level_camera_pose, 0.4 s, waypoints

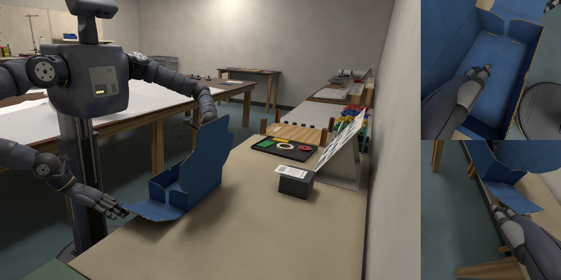R -356 540 733, -2 100 -1, 98 2 20, 29, tips 56 104 75, 27 143 97, 5 153 103, -18 145 97, -39 121 88. L -74 500 1028, -49 82 30, -24 -46 86, 30, tips 56 -104 74, 27 -143 97, 5 -153 102, -17 -145 98, -40 -123 85. Base. Camera 1347, 1 34 94, 100 -3 0
R411635433498600499598502520029t500500500i500500500m500500500r500500500l500500500 L481625507451582530476454586030t500500500i500500500m500500500r500500500l500500500 B500500500

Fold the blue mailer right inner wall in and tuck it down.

R418624426493600496588508548030t499500501i500501499m499502498r500499500l500502497 L481629510445574538478443579015m490511511r489508507l500501500
